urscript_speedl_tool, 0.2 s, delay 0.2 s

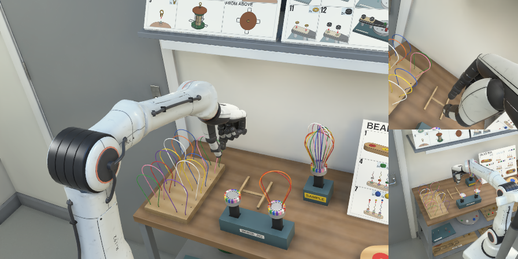R -41 855 1103, -1 100 -1, 44 1 90, 3, tips 21 48 177, 22 84 179, 9 62 105, -14 57 94, -30 55 84. Base. Camera 1098, -8 57 81, 99 14 0

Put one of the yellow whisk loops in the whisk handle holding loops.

speedl(in_tool([0.189, 0.036, 0.080, 0.00, -0.01, 0.24]), a=5)
rq_move(249)
set_thumb([0.000, 0.000, 0.000])
set_index([0.000, 0.000, 0.000])
set_middle([0.000, 0.000, 0.000])
set_ring([0.000, 0.000, 0.000])
set_little([0.000, 0.000, 0.000])
set_base([0.000, 0.000, 0.00])
